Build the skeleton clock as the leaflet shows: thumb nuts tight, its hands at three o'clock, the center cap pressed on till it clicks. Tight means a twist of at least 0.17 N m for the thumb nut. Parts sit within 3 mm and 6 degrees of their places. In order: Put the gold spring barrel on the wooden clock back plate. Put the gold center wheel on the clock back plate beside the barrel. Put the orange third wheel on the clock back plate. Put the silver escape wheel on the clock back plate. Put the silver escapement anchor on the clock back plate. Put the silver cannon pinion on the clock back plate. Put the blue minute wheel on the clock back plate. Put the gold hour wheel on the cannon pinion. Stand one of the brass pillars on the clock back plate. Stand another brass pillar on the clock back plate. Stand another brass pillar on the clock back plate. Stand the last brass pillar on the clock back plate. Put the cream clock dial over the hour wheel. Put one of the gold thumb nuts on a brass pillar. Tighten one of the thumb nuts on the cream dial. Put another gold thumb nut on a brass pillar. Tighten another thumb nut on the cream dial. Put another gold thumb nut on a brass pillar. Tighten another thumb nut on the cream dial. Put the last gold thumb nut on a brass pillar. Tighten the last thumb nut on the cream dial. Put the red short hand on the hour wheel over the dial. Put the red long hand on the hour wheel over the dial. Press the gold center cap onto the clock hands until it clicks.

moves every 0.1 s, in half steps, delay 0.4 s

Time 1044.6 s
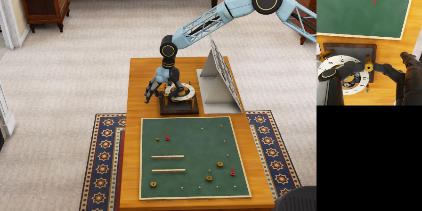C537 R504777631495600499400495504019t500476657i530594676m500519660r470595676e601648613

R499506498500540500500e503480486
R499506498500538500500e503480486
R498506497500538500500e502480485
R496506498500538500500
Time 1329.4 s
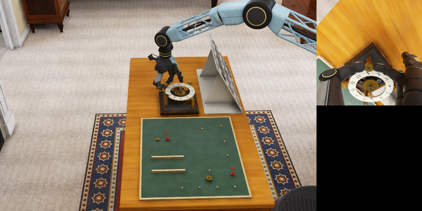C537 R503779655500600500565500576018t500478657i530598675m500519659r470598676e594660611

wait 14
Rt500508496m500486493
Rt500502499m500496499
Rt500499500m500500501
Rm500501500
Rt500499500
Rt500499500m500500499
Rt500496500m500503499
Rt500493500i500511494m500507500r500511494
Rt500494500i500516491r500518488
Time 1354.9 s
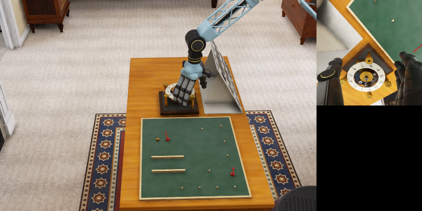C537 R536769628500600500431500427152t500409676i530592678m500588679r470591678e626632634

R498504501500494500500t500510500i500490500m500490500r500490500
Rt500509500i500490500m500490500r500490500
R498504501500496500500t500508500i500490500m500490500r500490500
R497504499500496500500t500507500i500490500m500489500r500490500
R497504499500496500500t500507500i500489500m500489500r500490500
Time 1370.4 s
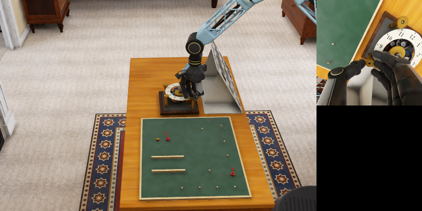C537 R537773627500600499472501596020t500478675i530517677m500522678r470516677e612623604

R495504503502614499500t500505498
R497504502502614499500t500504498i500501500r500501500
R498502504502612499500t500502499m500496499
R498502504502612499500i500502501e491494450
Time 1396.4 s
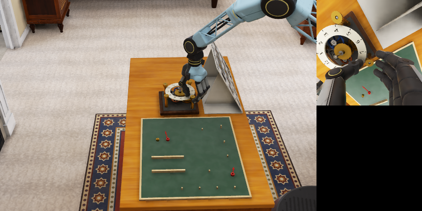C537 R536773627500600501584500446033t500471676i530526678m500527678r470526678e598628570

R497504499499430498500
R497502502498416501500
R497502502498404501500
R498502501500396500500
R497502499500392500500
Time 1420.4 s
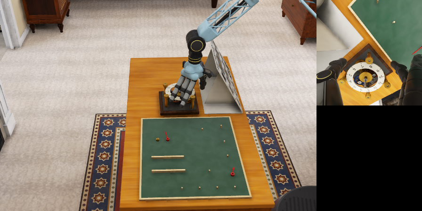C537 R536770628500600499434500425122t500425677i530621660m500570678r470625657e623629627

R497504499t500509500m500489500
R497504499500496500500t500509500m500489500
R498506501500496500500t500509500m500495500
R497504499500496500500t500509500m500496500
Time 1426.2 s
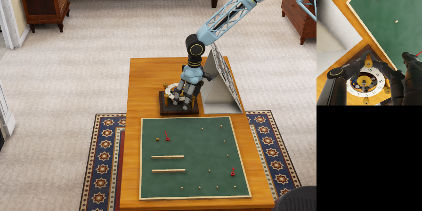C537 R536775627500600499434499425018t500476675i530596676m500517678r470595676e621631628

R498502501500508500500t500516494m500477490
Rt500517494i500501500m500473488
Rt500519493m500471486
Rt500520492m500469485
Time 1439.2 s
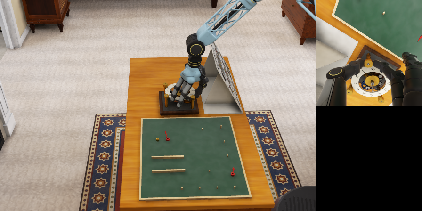C537 R536774627500600499414500450024t500473675i530598675m500521677r470595676e619629624

hold
Rt500499500i500512493m500504500r500513493
R497498502i500516490r500518490
R497490502i500520486m500503501r500519489
R497476499i500515489r500515489
R497462499i500511492r500511491
R496466498i500506495r500508493
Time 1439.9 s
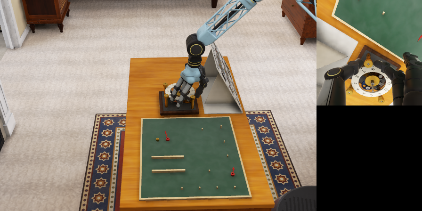C537 R536774627500600499414500450030t500471675i530607670m500525677r470605671e619629624

R497482499t500500501
Rr500503497
Ri500501499
hold
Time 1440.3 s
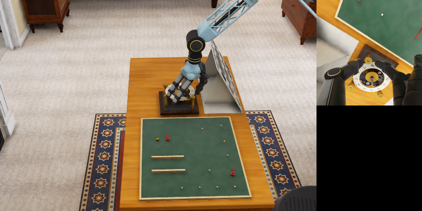C537 R536767627500600499414499450032t500471675i530623658m500526678r470622659e622625622

R497500502500504500500
R497492502500520500500
R495484503500534500500
R493482504499540498500
R491484508499540498500
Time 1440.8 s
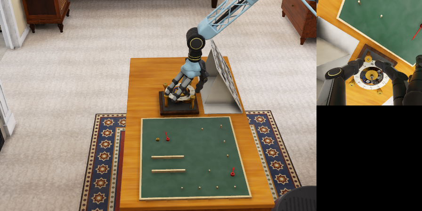C537 R536767627500600499413500450032t500471676i530624657m500526678r470624657e622625622

R487488510500540500500
R486490511502540499500
R484490512502542499500
R481492516500542500500e504490491
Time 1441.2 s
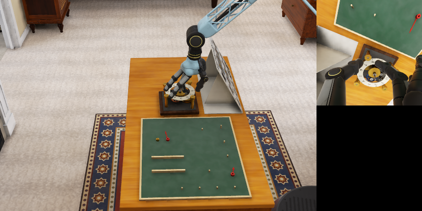C537 R535763628500600499404500470032t500471676i530624657m500526678r470624657e622622619

R481494516500540500500
R481494519500540500500
R476496519500540500500
R473496521500540500500
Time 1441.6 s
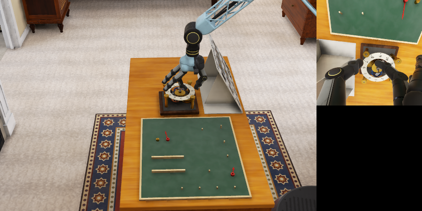C537 R532760630500600500400500503032t500471676i530624657m500526678r470624657e620622616

R474500523500540500500
R471500522500540500500
R471500525500540500500
R468500524500540500500
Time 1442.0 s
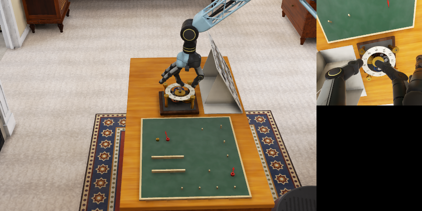C537 R529759633500600499404500527032t500471676i530624657m500526678r470624657e617624614

R469504526500540500500
R471504525502540499500
R469506523502540499500
R469508526500540500500
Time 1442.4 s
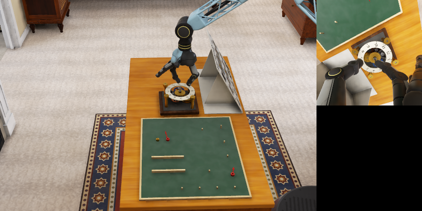C537 R523758638500600499417500556032t500471676i530624657m500526678r470624657e613627612

R468508524501540502500
R469510526500540500500
R468512521500540500500
R471516525500540500500
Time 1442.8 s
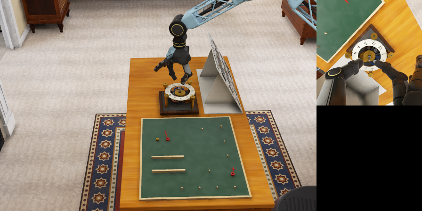C537 R517758643500600499436501577032t500471676i530624657m500526678r470624657e609632611

R474516523501540502500
R475516520503540501500
R476516519502540499500
R476518519500540500500
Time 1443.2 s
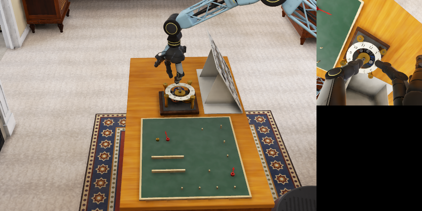C537 R512759647500600499457501590032t500471676i530624657m500526678r470624657e604639610

R479520520500542500500
R481520516501542502500e496508500
R482522513500540500500e497506499
R484520512500540500500e496504498
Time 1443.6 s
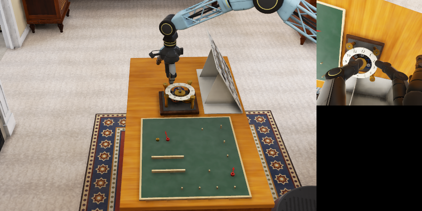C537 R508762650500600500484500599032t500471676i530624657m500526678r470624657e600645609

R487520510500540500500
R488524507502536499500
R491526505502520499500
R494526501
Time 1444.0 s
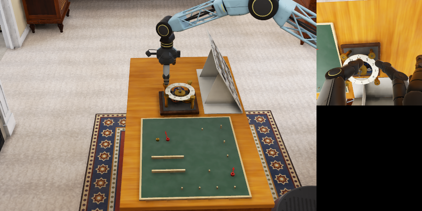C537 R504765653500600499513501599032t500471676i530624657m500526678r470624657e597651609

R497518502501500502500
hold
hold
hold
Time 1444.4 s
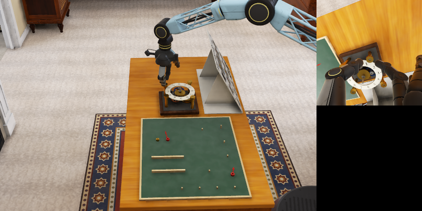C537 R503769654501600500533500594032t500471676i530624657m500526678r470624657e595655609

hold
hold
R498510504
R499518505
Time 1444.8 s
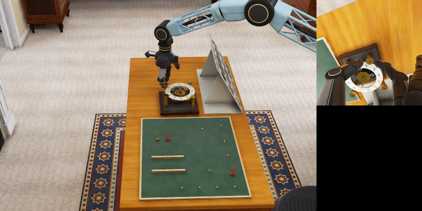C537 R503770654500600500533500595032t500471676i530624657m500526678r470624657e595655609

R499526505
R497526502
hold
R497510499
hold
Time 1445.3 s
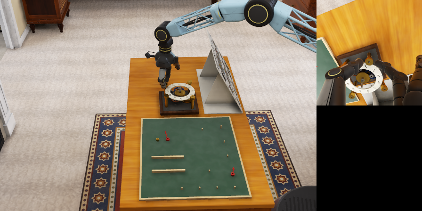C537 R503773655500600500533500595032t500471676i530624657m500526678r470624657e595656609

Rt500504500m500496500
R497504502t500506500m500494500
Rt500506500
Rt500506500m500494500
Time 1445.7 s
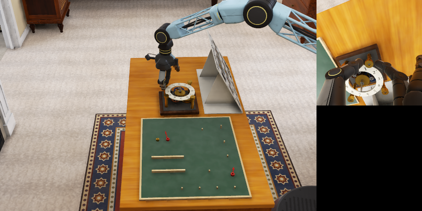C537 R503774655500600500533500595032t500471676i530624657m500526678r470624657e594657609

Rt500501500m500494500
Rt500505498m500493497r500499501
Rt500513495i500495505m500482492r500497503
Rt500521491i500493506m500472486r500494505
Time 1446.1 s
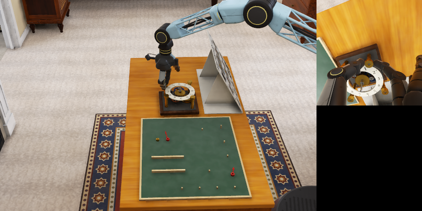C537 R503774655500600500533500595021t500476677i530624657m500520679r470624657e594657609

Rt500522491i500493506m500470485r500492506
Ri500490508m500469485r500492506
Ri500494504r500492506
Ri500496503r500492505
R497502502499504498500i500497502r500492505
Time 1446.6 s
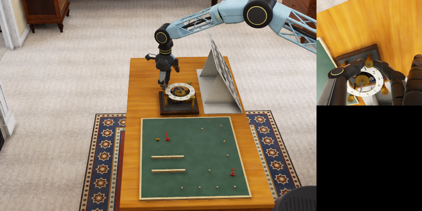C537 R503775655500600500533500595018t500478676i530616664m500519678r470619661e594657609

R498502501499510498500i500496503r500492505
R498504501500516500500i500498501r500493504
R498502501500518500500r500493504
R496502500500518500500r500493504
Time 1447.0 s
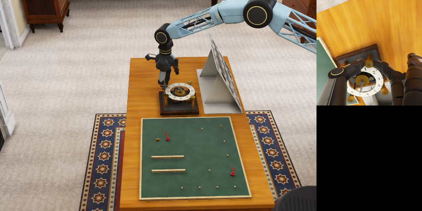C537 R503775655500600500533500594018t500478676i530610669m500519678r470609668e594658609

R496504500500518500500i500497502r500494503
R498502501500518500500i500495503r500494503
R498502501500518500500
R498502501500518500500
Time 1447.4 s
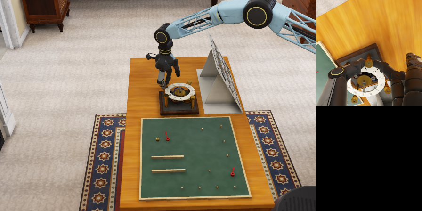C537 R503775655500600500543500590018t500478676i530607670m500519678r470601673e594658608

R498502501500518500500
R498502501500520500500
R497502502500520500500
R497502502500518500500
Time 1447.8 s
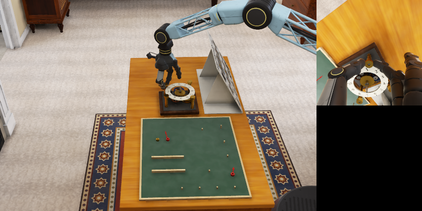C537 R503775655500600500553500585018t500478676i530603673m500519678r470595676e593658607

R497504502500518500500
R497504502500514500500
R497504499499508498500
hold
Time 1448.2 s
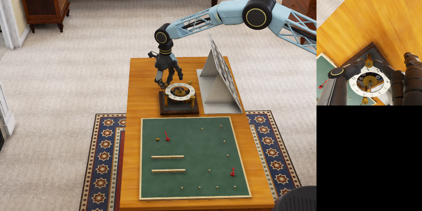C537 R503775655500600500565500576018t500477676i530603673m500519678r470595676e593658606

hold
R498502501
hold
hold
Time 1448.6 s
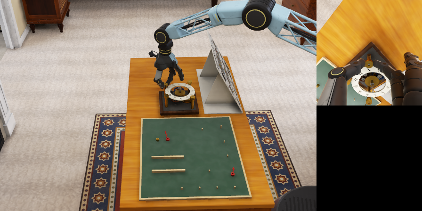C537 R503775655500600500568500573018t500478676i530603673m500519678r470595676e592658606

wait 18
Ri500499500m500471487
Rt500510497m500486495
Rt500499500i500501500m500499500
Rm500501500
hold
Rt500500499m500500499
Rt500499499i500500499m500501499
Rt500496500i500501499m500503500
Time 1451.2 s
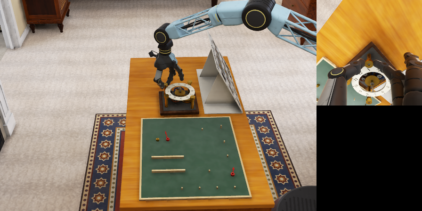C537 R503774655500600500568500573022t500476676i530604673m500521678r470595676e592658606

Rt500496500i500500499m500504500
Rt500497500i500503498m500503500r500504498
Rt500499500i500511492r500515492
R496504500500486500500t500501500i500516489r500517491
R496504500500464500500t500501500i500515489r500520487
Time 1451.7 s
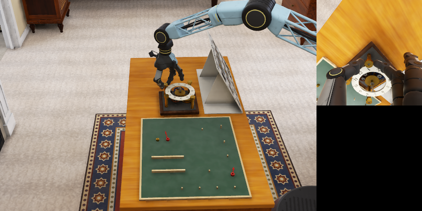C537 R503774655500600500568500573027t500473676i530603673m500523678r470595676e593658606

R497504502500446500500i500511492r500516489
R498504501498440501500i500506495r500511491
R497504499498454501500i500504497r500506495
R497504499500476500500
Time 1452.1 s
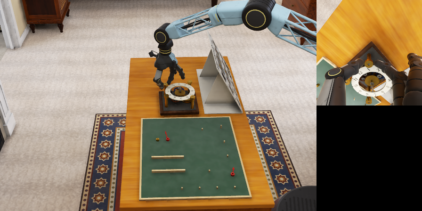C537 R503774655500600500564500577030t500472676i530615664m500525678r470610668e593658607

R496504500
hold
Rt500504500m500497500
Rt500505500m500496500
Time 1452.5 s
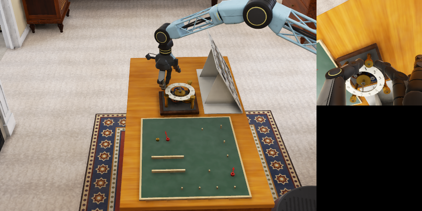C537 R503774655500600500533500594029t500472676i530624658m500525678r470621660e594658609

hold
Rt500505500m500496500
Rt500499500m500496500
Rt500501500m500499500
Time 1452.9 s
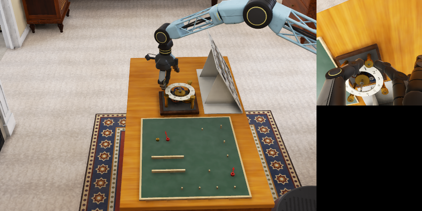C537 R503774655500600500532500595025t500475676i530625657m500523678r470621660e594658609

Rt500509497i500498502m500488496r500501499
Rt500518493i500494505m500477490r500498502
Rt500522491i500492507m500471486r500494505
Ri500492506r500492506
Ri500492506m500471486r500492506
Ri500492506r500494504
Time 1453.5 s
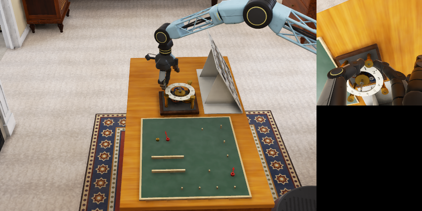C537 R503774655500600500533500595019t500477676i530624658m500520678r470620661e594658609

R498502501500504500500i500492505r500494504
R498502501500508500500i500492505r500494504
R498502501500512500500r500494504
R498502501500514500500i500493504r500496502
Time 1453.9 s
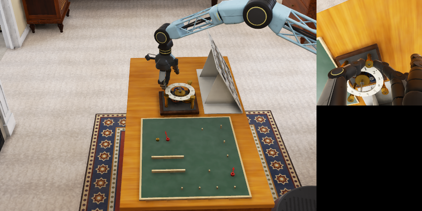C537 R503775655500600500533500595018t500478675i530614666m500519677r470612667e594658609

R498502501500514500500
R498502501500514500500
R498502501500510500500i500497501r500497502
Rr500496502
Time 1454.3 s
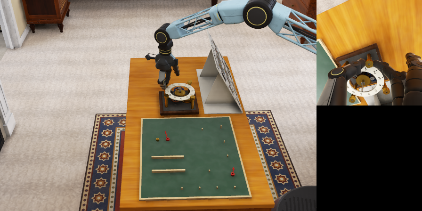C537 R503775655500600500538500592018t500478675i530605671m500519677r470605672e594657608

Ri500497501
Ri500496502
Rr500498501
hold
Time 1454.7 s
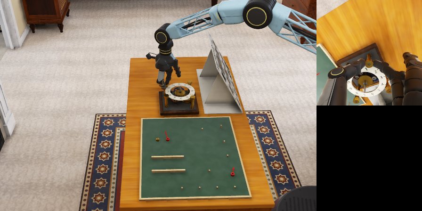C537 R503775655500600500545500589018t500478675i530599675m500519677r470602673e594657608

hold
hold
hold
hold
hold
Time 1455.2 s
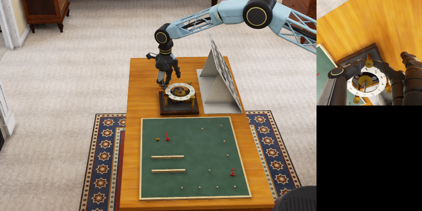C537 R503775655500600500545500589018t500478675i530595677m500519677r470598675e594657608

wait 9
R497504502499506498500
R497504502499510498500
R497504502500512500500
R498502501500512500500
R498502501500512500500
R496504500500512500500
R497502499500512500500
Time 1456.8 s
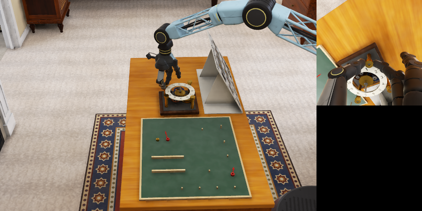C537 R503775655500600500549500587018t500478675i530595677m500519677r470598675e593658607

R498504501500510500500
R498504501500508500500
hold
hold
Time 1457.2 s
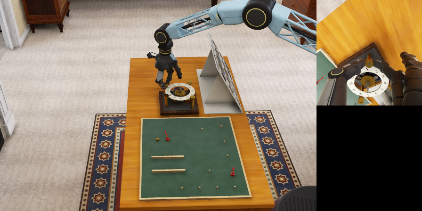C537 R503775655500600500555500584018t500478675i530595677m500519677r470598675e593658607

hold
hold
hold
hold
hold
